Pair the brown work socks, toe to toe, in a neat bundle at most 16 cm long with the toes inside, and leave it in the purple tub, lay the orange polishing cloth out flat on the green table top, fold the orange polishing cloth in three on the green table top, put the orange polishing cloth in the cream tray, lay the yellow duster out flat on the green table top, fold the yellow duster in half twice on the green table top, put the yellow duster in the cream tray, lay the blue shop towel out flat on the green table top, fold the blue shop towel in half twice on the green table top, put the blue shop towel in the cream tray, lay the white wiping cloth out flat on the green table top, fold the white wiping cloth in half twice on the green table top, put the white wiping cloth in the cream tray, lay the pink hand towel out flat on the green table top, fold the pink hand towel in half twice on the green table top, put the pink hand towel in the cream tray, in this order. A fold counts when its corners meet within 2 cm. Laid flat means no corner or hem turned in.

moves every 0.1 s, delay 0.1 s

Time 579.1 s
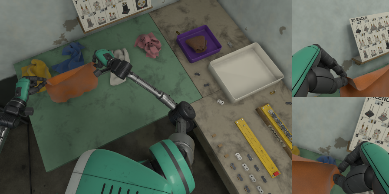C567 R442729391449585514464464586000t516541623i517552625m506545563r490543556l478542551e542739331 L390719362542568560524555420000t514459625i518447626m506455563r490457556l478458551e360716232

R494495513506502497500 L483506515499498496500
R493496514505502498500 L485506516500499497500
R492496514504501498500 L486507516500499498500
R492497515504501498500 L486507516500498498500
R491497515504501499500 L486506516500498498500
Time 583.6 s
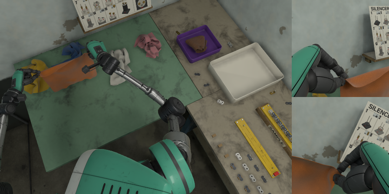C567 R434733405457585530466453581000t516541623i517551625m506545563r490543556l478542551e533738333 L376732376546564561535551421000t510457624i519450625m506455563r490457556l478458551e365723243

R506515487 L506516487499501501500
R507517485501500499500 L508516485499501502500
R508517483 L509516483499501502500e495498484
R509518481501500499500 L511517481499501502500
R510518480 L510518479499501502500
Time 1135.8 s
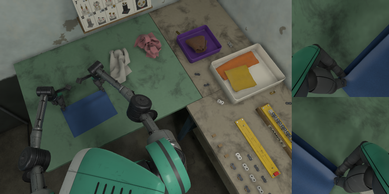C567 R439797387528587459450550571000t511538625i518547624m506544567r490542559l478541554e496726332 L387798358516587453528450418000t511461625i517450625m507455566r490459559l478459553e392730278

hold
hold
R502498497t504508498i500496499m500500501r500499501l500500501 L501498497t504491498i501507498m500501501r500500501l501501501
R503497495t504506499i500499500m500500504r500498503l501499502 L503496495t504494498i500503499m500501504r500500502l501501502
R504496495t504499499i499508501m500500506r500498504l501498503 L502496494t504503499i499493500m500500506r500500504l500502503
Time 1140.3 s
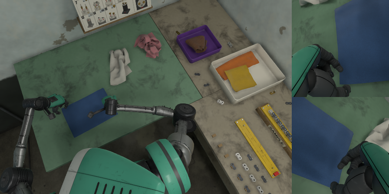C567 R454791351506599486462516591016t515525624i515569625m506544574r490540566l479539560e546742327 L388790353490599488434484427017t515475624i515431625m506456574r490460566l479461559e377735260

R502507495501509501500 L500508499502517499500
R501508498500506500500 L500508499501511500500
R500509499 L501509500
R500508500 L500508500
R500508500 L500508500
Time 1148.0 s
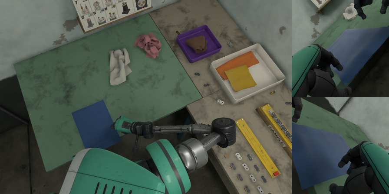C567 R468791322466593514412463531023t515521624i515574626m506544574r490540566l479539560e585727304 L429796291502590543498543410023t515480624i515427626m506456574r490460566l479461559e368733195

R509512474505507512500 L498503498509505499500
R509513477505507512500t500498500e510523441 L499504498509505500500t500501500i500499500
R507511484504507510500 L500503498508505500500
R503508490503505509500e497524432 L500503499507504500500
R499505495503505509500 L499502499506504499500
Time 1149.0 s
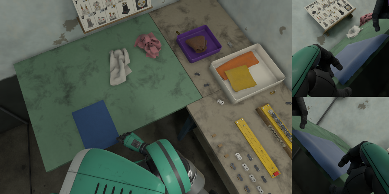C567 R471799311444577530432436536025t515519624i515575626m506544574r490540566l479539560e568746233 L429799290509577563489564424025t515481624i515426626m506456574r490460566l479461559e369733192

R496510500504500508500e471510483 L504510503509500499500t500499500i500501500
R495509500505500510500t500499500e476510491 L504509504511500498500t500501500i500499500
R495507500505500510500e482510497 L504508504512500498500
R494503501504500508500e488508501 L503504505509500499500
R494503502502500504500e497507506 L503503506
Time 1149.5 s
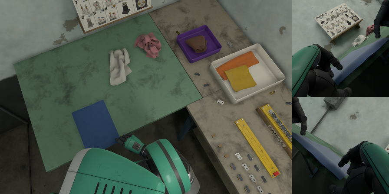C567 R468803311433565536443424531026t515518624i515575626m506544574r490540566l479539560e556751228 L431803292511565575491576436026t515481624i515425626m506456574r490460566l479461559e373741194

R493500505 L501500509501500500500
R493500507e505505511 L500500511
R491500508e505507513 L498499512
R491500509e505507515 L497498513
R493500508 L498499510
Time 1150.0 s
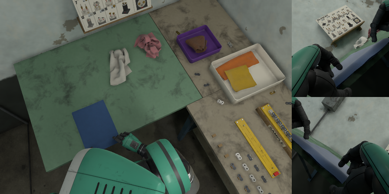C567 R464803315432564536443423530026t515518624i515575626m506544574r490540566l479539560e558754234 L431802298511564576491577436026t515481624i515425626m506456574r490460566l479461559e374743196

L499499505
R499500501 L500500501
hold
hold
R502498499t500503500i500497499e505498501 L499498498t500497500i500503500
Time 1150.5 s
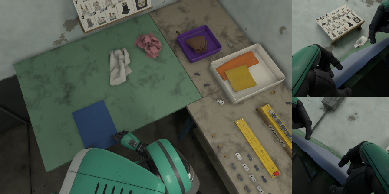C567 R463803316432564536443423530026t515518624i515575626m506544574r490540566l479539560e558755235 L431802299511564576491577436026t515481624i515425626m506456574r490460566l479461559e374743197

R504496498i500495499 L499497496t500495499i500506499m500500499
R505495497t501507499i501492498m500500498r500500498l500500498 L499496495t500498500i500504500m499500500
R505495497t500503500i500497500m499500500r499500500l501500500 L499496495t500499500
Rt500503501i500499501m500500501 L499498496t500497500i500504499m500501500
Rt500499501i500501501m500500501r500500501l500500501 L500499498t500499500i500503499m500500501
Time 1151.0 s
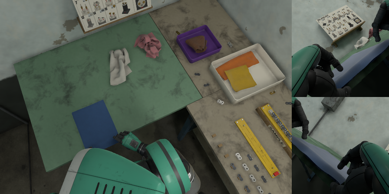C567 R465801314432564536443423530018t515524624i515569625m506544574r490540566l479539559e561753235 L430801297511564576491577436019t515478624i515430626m506457574r490460566l479461559e373741195

Rt500506499i500494499m500500499r500500499l500500499
Rt500502500i500499500m500500501r501500500l499500500 Lt500496499i500505499m500500499r500500499l500500499
Rt500506499i500496499m500500499r500500499l500500499 Lt500500501i500499500m501500500r500500501l500500501
Rt500498501i500502501m500500501r500500501l500500501 Lt500496500i500502500m500500499r499500500l501500500
Rt500501500i499500500 Lt500499500i499499501m500500501r500500501l500500501
Rt500503500i500497500 Lt500495500i499502501
Rt500505500i500496500 Lt500496500i500503500
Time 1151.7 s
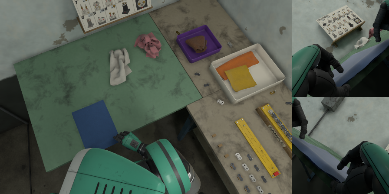C567 R465801315432564536443423530013t515527624i515567625m506543574r490540566l478539560e561753235 L430801297511564576491577436014t515474624i515433625m506457574r490460566l479461560e373741195

Rt500504500i500496500 Lt500496500i501506500
Rt500504500i500496500 Lt500496500i501506500
Rt500504500i500496500 Lt500496500i500505500
Rt500504500i501496500 Lt500496500i500505500
Rt500504500i501496500 Lt499496500i500505500
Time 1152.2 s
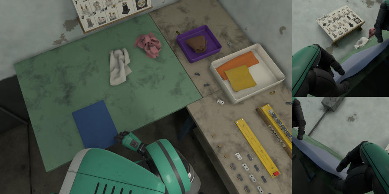C567 R465801315432564536443423530003t515534624i516560625m506543574r490540566l478539560e561753235 L430801297511564576491577436004t515467624i516440626m506457574r490460566l479461560e373741195

Rt499504500i500496500 Lt500496500i501505500
Rt500504500i500496500 Lt500496500i501506500
Rt500504500i500496500 Lt500495500i501506499
Rt500505500i501495500 Lt500495500i501507498
Rt500506500i501494500 Lt500493499
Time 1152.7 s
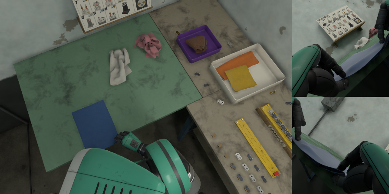C567 R465801315432564536443423530000t515539625i516556626m506543574r490540566l478539560e561753235 L430800297511564576491577437000t515463625i516446626m506457574r490460566l479461560e373741195

Rt500508499i501493498 Lt499492499i500502499
Ri500495499 Lt499493499i500503499
Rt501509497i501491498r500500499l500500499 Lt500492497i501508498m500500499r500500499l500500499
Rt501513495i502487496m500500497r500500497l501500498 Lt500488496i502513496m500500497r500500497l501500497
Rt502516494i503483494l501500497 Lt501486494i503516494
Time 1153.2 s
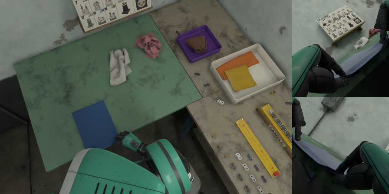C567 R465801314432564536443423530000t514539626i516556627m506543574r490540566l478539559e561753235 L430801297511564576491577436000t516460625i516445627m506457574r490460566l478461559e373741195

Rm500500497r500500497 Lm500500497r500500497l501500497
Rm500500497r500500497l501500497 Lm500500497r500500497
Rm500500497r500500497 Lt500486495m500500497r500500497l500500498
R500499500m500500497r500500497l500500498 L500499501m500500497r500500497l500500498
R500495501499500499500m500500497r500500497l500500498 L500495501499500500500m500500497r500500497l500500498
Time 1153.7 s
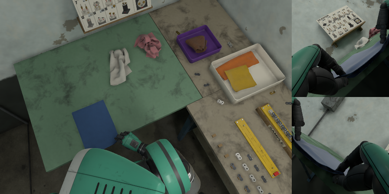C567 R465801315432564536443423530000t515539626i516555626m506544569r490540561l479539555e561753235 L430801297511564576491577437000t516460625i517445626m506457569r490460561l479461555e373741195

R500490501499500498500m500500497l500500498 L499491501498500500500m500500497l500499498
R500488502499500498500m500500497r500501498l500501498 L499488501497500500500m500500497r500499498l500499498
R498487503497500497500m500500497 L499487503496500500500
R497487505494501494500m500501498r500501499l500501499 L498486506492499499500m500499498r499499498l500499499
R495485508492501492500m500501498r499501499l500501499 L496485510488498499500l500499499
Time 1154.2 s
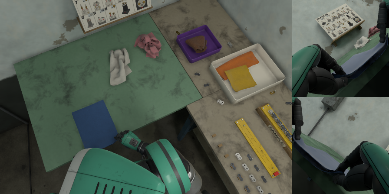C567 R465796315435568534440427533000t515539626i516555626m506544564r490541558l479540552e569751241 L430796298511568573491573433000t516459625i517446626m506457564r491459558l479460552e371738194

R493483512491501491500m500501499 L495484513486499498500m500499499r500499499
R492482515491501491500r500501499l500501499 L494484516487499498500m500499499r500498499l500499499
R492484517491502490500r500501499 L492484517487499498500
R492485518490502489500 L491484518486498498500
R492485518488503488500r500501499 L491483518484497497500
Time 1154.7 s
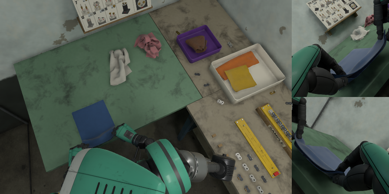C567 R461789322448582524431443545000t515539626i516554626m506545563r490542556l478542551e584742287 L427789304512582556495556418000t516459625i517446626m506455563r490457556l478458551e366733198

R492484518486503488500 L491483518482497495500
R491483519484504488500 L491483518481497495500
R490483520484503488500 L491484519481497495500
R490484520484503489500 L490486520481496495500
R490487520485503489500 L490488519481496494500
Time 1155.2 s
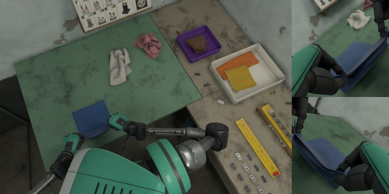C567 R457782330467594504425471560000t515539626i516554626m506545563r490543556l478542551e576737310 L422781313516594529503529404000t516459624i517446626m506455563r490457556l478458551e361729212

R490489519485504490500 L491491518483496494500
R490492518486505492500 L492493517485496494500
R491493518487505493500 L492494517485495494500
R491495518487505492500 L491495517485495494500e500498528
R491496518487505492500 L491496518485495494500
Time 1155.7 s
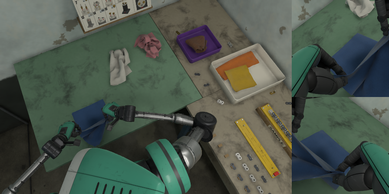C567 R453777338481597482427499569000t514538626i516554626m506545563r490543556l478542551e563740320 L418777321525597504512501401000t516458624i517446626m506455563r490457556l478458551e360729225

R491498518487505492500 L491498518486495495500
R491500519488505491500 L491500518486495496500
R491502519488505491500 L491502519485495497500
R490505519489505490500 L491505519485495497500
R490508519489505490500 L491508520486495497500
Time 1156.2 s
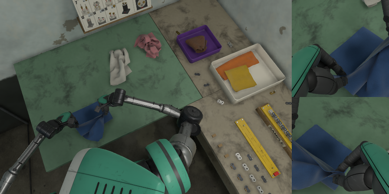C567 R449777347494592462436525572000t514538626i516554626m506545563r490543556l478542551e547741327 L414777329534592482520474405000t516458624i517446626m506455563r490457556l478458551e363730240

R490511520489505490500 L490511519486495497500
R492510517491505492500 L492510516488495498500
R495505510495503495500 L495506509493497499500
R499501503
hold
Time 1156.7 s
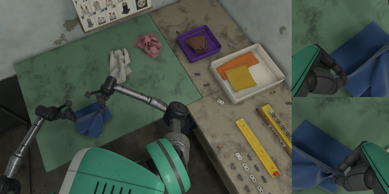C567 R445781354503586449445544571000t514538626i516554626m506545563r490543556l478542551e536741330 L410781336540586467524456414000t516458624i517447626m506455563r490457556l478458551e368731250

hold
hold
hold
hold
hold
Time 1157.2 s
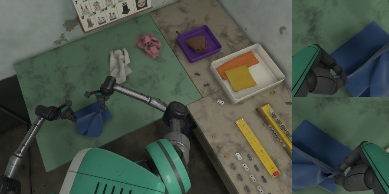C567 R445781354502586449445544571000t514538626i516554626m506545563r490543556l478542551e536741330 L410781336539586468525456413000t516458624i517447626m506455563r490457556l478458551e367731250

hold
hold
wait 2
R505495492504498504500 L503495492505502501500
R509490483509496508500 L508490484511504503500
R511488478512495510500 L511488478515505503500
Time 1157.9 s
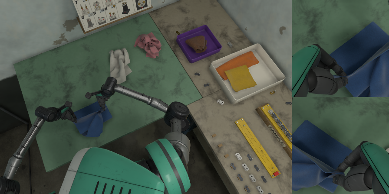C567 R447780351499589454441537572000t514538626i516554626m506545563r490543556l478542551e542741329 L411780334537589473523463410000t516458624i517447626m506455563r490457556l478458551e365731246

R511489478512495510500 L511489478515505503500
R510493479511495510500 L510493479514505503500
R510496481511495509500 L509496481514505503500
R509498482511495508500e530493488 L509499481514505504500e492494472
R509500482512495508500 L510501481513505505500
